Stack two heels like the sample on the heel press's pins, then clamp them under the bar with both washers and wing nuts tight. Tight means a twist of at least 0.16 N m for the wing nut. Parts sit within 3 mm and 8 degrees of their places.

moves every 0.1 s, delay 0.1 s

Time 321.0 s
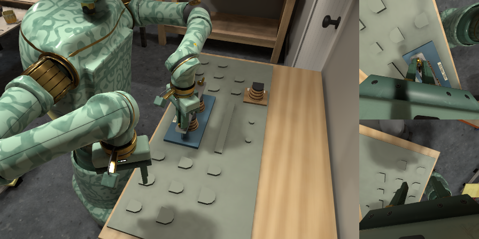C545 R471636333500600500402500480059e403597313 L501650395499600499452500588014e514593467

L500500500500523500500
L500500500500523500500
L500499501500499500500
hold
hold
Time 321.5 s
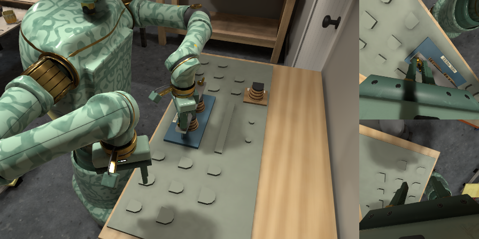C545 R471636333500600500402500480059e403597313 L501650395500600500476500597014e514597467

hold
hold
L499500500500503500500
L499500500500506500500
L499500500500508500500
L499500500500509500500
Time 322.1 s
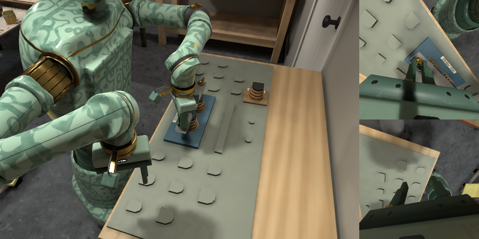C545 R471636333500600500402500480059e403597313 L501650395500600500475500597014e514597466

L499500501500509500500
L499500501500509500500
L499500501500509500500
L499500501500508500500
L499500501500506500500
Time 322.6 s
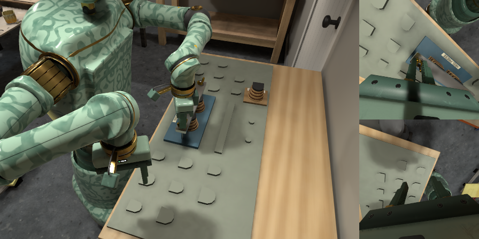C545 R471636333500600500402500480059e403597313 L501650395500600500490500599014e514598466

hold
hold
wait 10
L499500501500500500526
hold
hold
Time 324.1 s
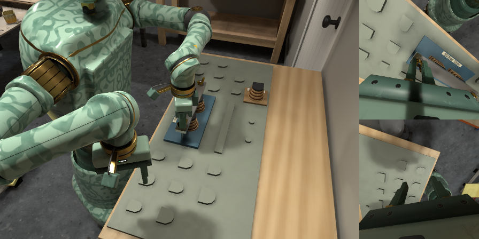C545 R471636333500600500402500480059e403597313 L501650395500600500494500600026e514599466

hold
L500496500
L500490500
L499482500
L499472501
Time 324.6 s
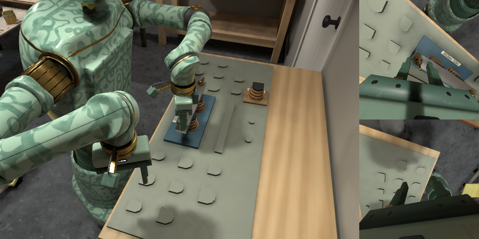C545 R471636333500600500402500480059e403597313 L501648395500600500494500600040e514597466

L500465507
L501462517
L501469530500499500500
L502482540500496500500
L502492546500493501500
